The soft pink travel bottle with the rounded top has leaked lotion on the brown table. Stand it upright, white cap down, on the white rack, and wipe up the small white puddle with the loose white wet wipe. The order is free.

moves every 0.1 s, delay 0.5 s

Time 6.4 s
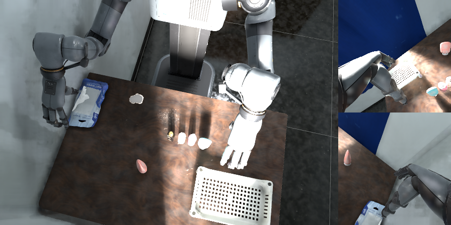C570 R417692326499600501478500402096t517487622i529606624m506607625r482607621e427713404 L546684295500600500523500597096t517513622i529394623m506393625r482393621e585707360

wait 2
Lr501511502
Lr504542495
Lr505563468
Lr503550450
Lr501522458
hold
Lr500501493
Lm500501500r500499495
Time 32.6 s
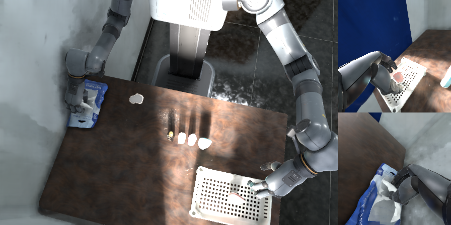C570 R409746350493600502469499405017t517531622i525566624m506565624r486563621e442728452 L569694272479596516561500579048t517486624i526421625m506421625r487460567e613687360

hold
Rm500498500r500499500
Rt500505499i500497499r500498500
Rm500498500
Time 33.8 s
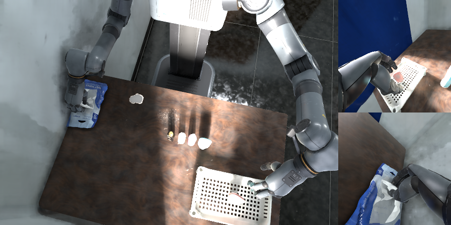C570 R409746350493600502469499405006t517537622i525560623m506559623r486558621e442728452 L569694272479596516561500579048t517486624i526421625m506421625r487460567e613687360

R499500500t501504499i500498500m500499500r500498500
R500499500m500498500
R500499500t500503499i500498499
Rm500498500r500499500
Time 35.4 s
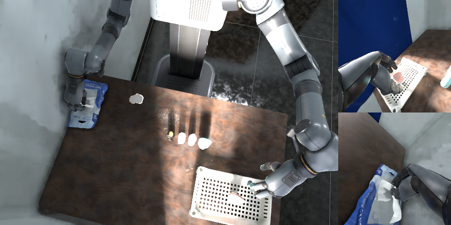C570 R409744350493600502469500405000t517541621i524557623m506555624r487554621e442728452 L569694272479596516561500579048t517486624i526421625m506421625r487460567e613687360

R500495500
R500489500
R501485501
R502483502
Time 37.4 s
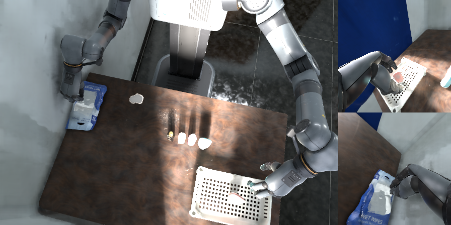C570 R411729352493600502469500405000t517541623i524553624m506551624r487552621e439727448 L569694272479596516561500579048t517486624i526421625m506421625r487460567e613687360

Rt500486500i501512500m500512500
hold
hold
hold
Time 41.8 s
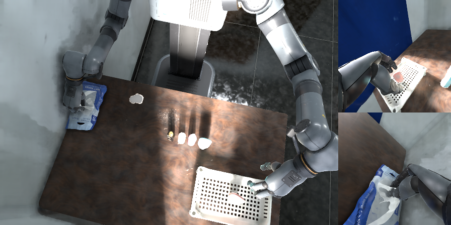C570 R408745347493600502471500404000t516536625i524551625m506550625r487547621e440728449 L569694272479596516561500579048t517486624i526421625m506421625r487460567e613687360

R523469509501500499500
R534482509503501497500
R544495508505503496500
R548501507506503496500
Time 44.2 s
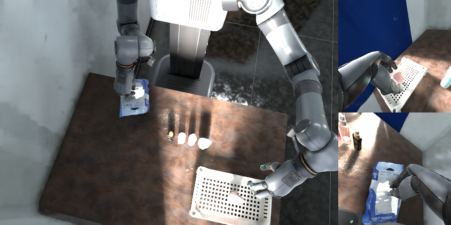C570 R462730358508598519463521410000t516536624i524551625m506550625r487547621e453731441 L569694272479596516561500579048t517486624i526421625m506421625r487460567e613687360

hold
hold
hold
hold
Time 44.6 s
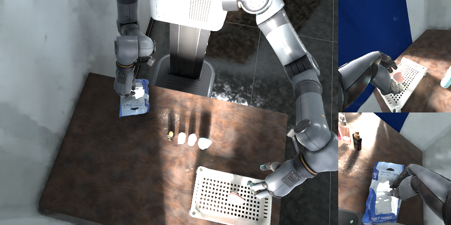C570 R462730358508598519463521410000t516536624i524551625m506550625r487547621e453731441 L569694272479596516561500579048t517486624i526421625m506421625r487460567e613687360

hold
hold
hold
hold
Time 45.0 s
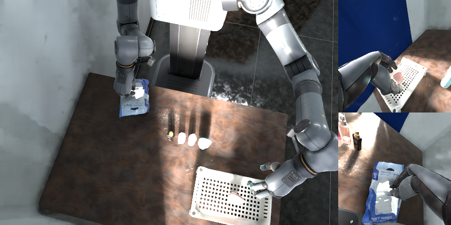C570 R462730358508598519463521410000t516536624i524551625m506550625r487547621e453731441 L569694272479596516561500579048t517486624i526421625m506421625r487460567e613687360

hold
hold
hold
hold
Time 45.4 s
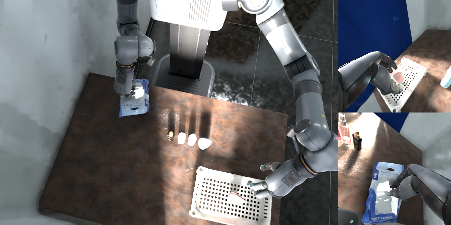C570 R462730358508598519463521410000t516536624i524551625m506550625r487547621e453731441 L569694272479596516561500579048t517486624i526421625m506421625r487460567e613687360

hold
hold
hold
hold
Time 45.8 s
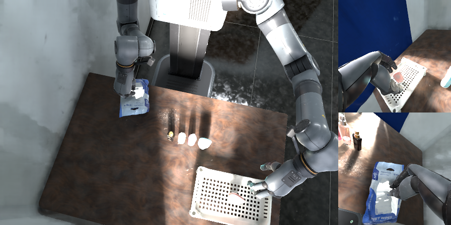C570 R462730358508598519463521410000t516536624i524551625m506550625r487547621e453731441 L569694272479596516561500579048t517486624i526421625m506421625r487460567e613687360

hold
hold
hold
hold
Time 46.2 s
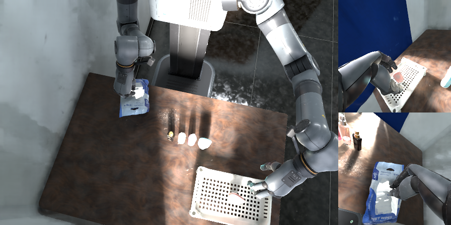C570 R462730358508598519463521410000t516536624i524551625m506550625r487547621e453731441 L569694272479596516561500579048t517486624i526421625m506421625r487460567e613687360

hold
hold
hold
hold
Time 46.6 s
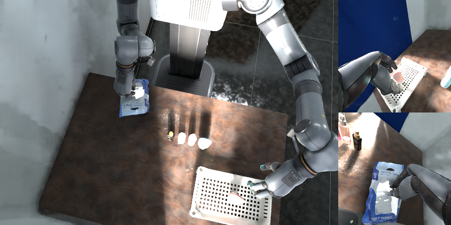C570 R462730358508598519463521410000t516536624i524551625m506550625r487547621e453731441 L569694272479596516561500579048t517486624i526421625m506421625r487460567e613687360

hold
hold
hold
hold
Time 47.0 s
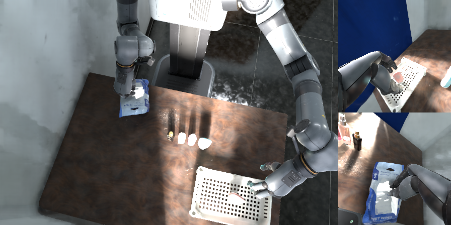C570 R462730358508598519463521410000t516536624i524551625m506550625r487547621e453731441 L569694272479596516561500579048t517486624i526421625m506421625r487460567e613687360

hold
hold
hold
hold
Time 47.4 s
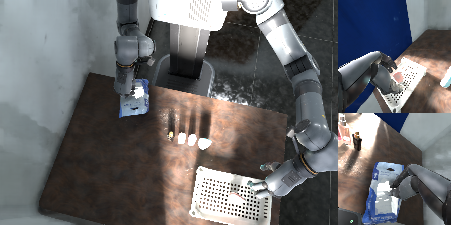C570 R462730358508598519463521410000t516536624i524551625m506550625r487547621e453731441 L569694272479596516561500579048t517486624i526421625m506421625r487460567e613687360

hold
hold
hold
hold
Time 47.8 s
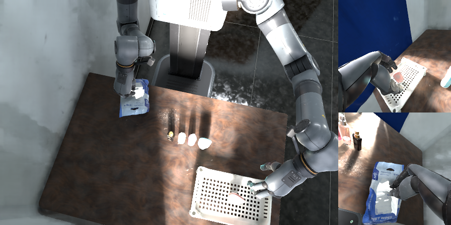C570 R462730358508598519463521410000t516536624i524551625m506550625r487547621e453731441 L569694272479596516561500579048t517486624i526421625m506421625r487460567e613687360

hold
hold
hold
hold
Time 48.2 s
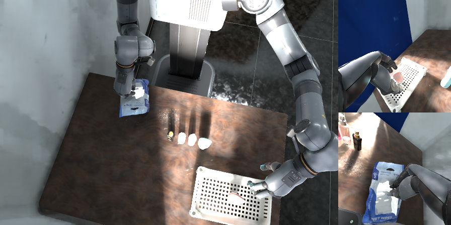C570 R462730358508598519463521410000t516536624i524551625m506550625r487547621e453731441 L569694272479596516561500579048t517486624i526421625m506421625r487460567e613687360

hold
hold
hold
hold
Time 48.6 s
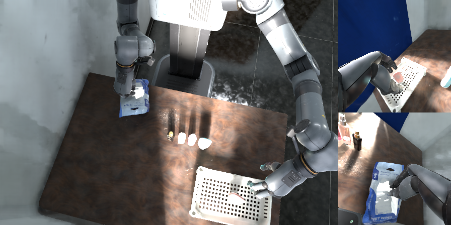C570 R462730358508598519463521410000t516536624i524551625m506550625r487547621e453731441 L569694272479596516561500579048t517486624i526421625m506421625r487460567e613687360

hold
hold
hold
hold
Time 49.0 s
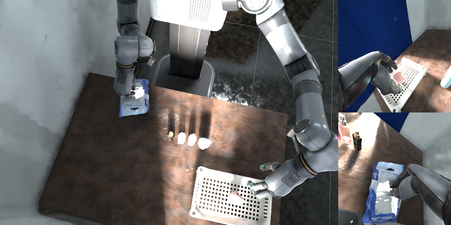C570 R462730358508598519463521410000t516536624i524551625m506550625r487547621e453731441 L569694272479596516561500579048t517486624i526421625m506421625r487460567e613687360

R494500499499501501500
R487500498499501502500
R479499497498502503500
R473499496497503503500
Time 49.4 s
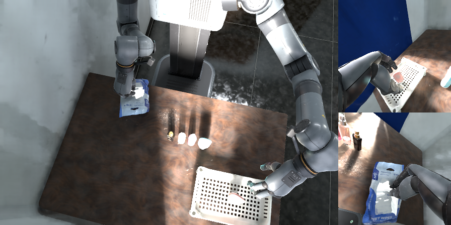C570 R462730358508598519463521410000t516536624i524551625m506550625r487547621e453731441 L569694272479596516561500579048t517486624i526421625m506421625r487460567e613687360

R470499496496504504500
R468499496496504505500
R467500496496504505500
R467500496496504504500
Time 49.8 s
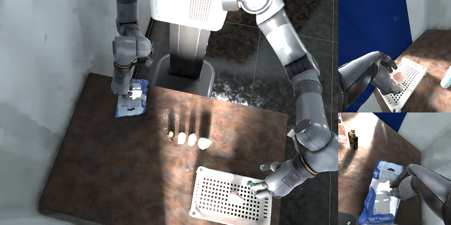C570 R458730358506598518461519410000t516536624i524551625m506550625r487547621e452731441 L569694272479596516561500579048t517486624i526421625m506421625r487460567e613687360

R467499495496504504500
R467499495496504505500
R468500496496504505500
R468500496496504505500
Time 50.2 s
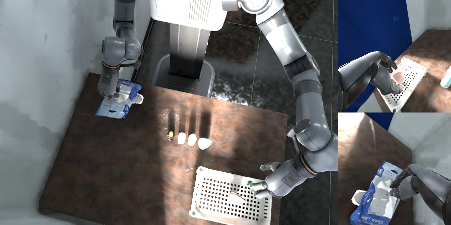C570 R445730355501599512455511411000t516536624i524551625m506550625r487547621e448730443 L569694272479596516561500579048t517486624i526421625m506421625r487460567e613687360

R468500495496504505500
R469501495496504505500e490496505
R474506496497503504500
R481512497498502503500
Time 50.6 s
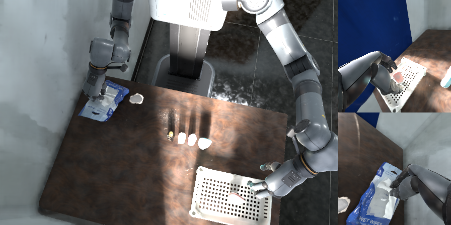C570 R430730353496600506450503414000t516536624i524551625m506550625r487547621e444729446 L569694272479596516561500579048t517486624i526421625m506421625r487460567e613687360

R489515498
R495515499
R498514499
R499511499
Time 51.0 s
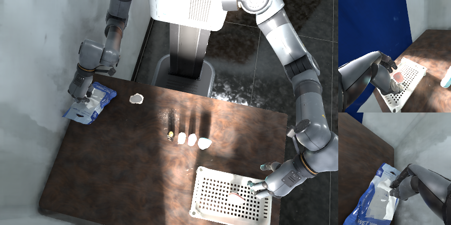C570 R416730350489599501445495417000t516536624i524551625m506550625r487547621e441728447 L569694272479596516561500579048t517486624i526421625m506421625r487460567e613687360

R499506500
hold
hold
hold
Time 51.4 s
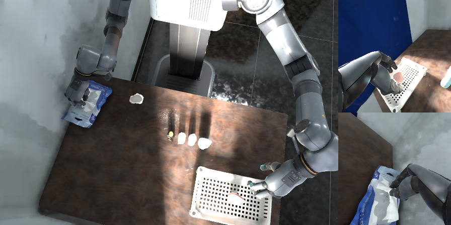C570 R411737349487599500444493418000t516536624i524551625m506550625r487547621e441728450 L569694272479596516561500579048t517486624i526421625m506421625r487460567e613687360

hold
hold
hold
hold
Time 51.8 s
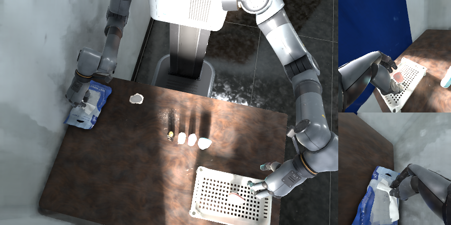C570 R411740349487599500444493418000t516536624i524551625m506550625r487547621e441728451 L569694272479596516561500579048t517486624i526421625m506421625r487460567e613687360

hold
hold
hold
hold
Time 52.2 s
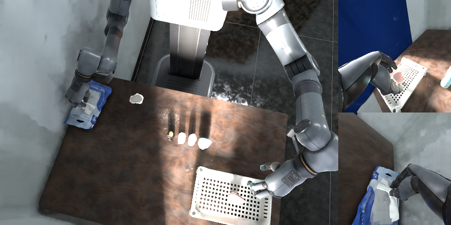C570 R411739349487599500444493418000t516536624i524551625m506550625r487547621e441728451 L569694272479596516561500579048t517486624i526421625m506421625r487460567e613687360

hold
hold
hold
hold
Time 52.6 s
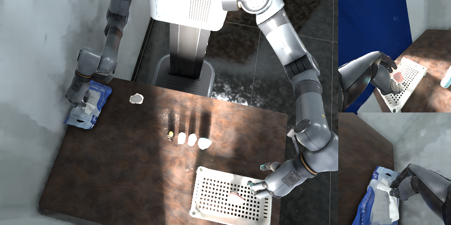C570 R411739349487599500444493418000t516536624i524551625m506550625r487547621e441728451 L569694272479596516561500579048t517486624i526421625m506421625r487460567e613687360

hold
hold
hold
hold
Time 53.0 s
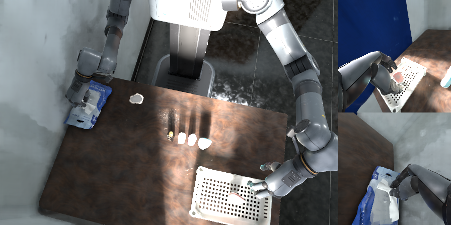C570 R411739349487599500444493418000t516536624i524551625m506550625r487547621e441728451 L569694272479596516561500579048t517486624i526421625m506421625r487460567e613687360

hold
R500503500501495498500
R499506500502491496500
R498507500503490496500
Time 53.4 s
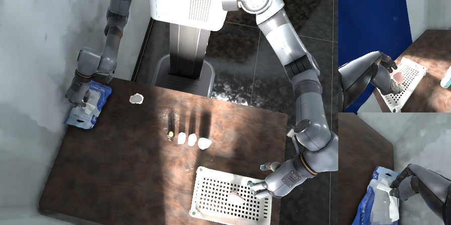C570 R411739349487599500444493418000t516536624i524551625m506550625r487547621e441728451 L569694272479596516561500579048t517486624i526421625m506421625r487460567e613687360

R498506500502490496500
R499503501501493497500
R499501501
hold
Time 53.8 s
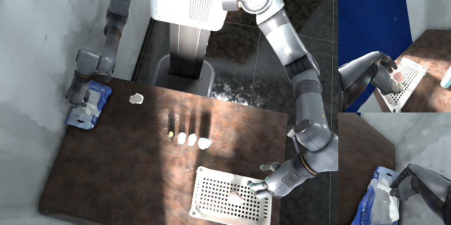C570 R411741349489599501448495415000t516536624i524551625m506550625r487547621e441727452 L569694272479596516561500579048t517486624i526421625m506421625r487460567e613687360

hold
hold
Rt502510497i500497499m500501499r500504501
Rt501500499i501507501m500508500r499508500
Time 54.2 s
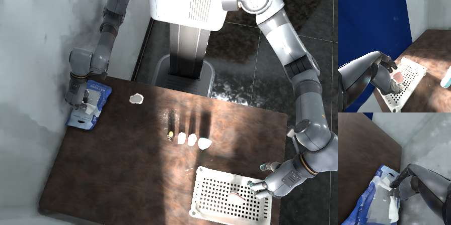C570 R411743349494600503459500409000t516536624i524551625m506550625r487547621e438726453 L569694272479596516561500579048t517486624i526421625m506421625r487460567e613687360

Rt501494499i501512500m500512500r498518502
Rt501492499i501514500m500512500r499513501
Rt500493500i501509498r499508499
Rm500503500
